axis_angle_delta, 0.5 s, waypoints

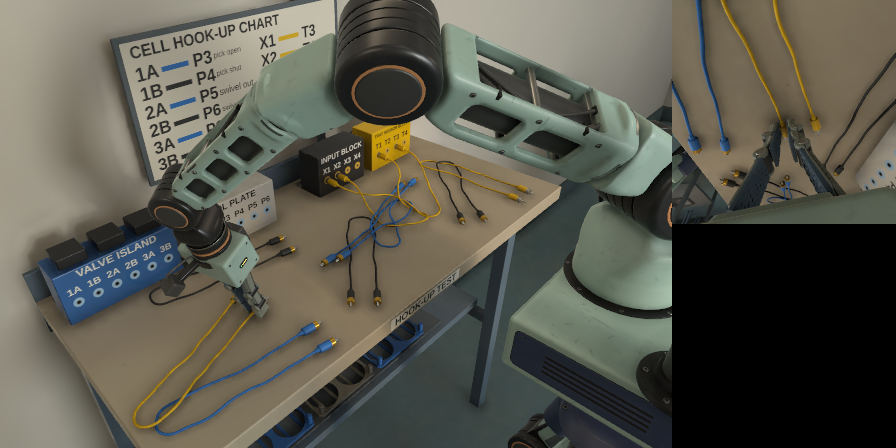R 499 273 23, 8 -33 -94, 97 25 0, 13. Base. Camera -90 613 620, 61 -56 -55, -69 -72 -4

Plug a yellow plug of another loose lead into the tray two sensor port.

position: 0.0 0.0 0.0; rotation: -0.55 0.71 0.45 0.5; gripper: 0.0
base: 0.0 0.0 0.0
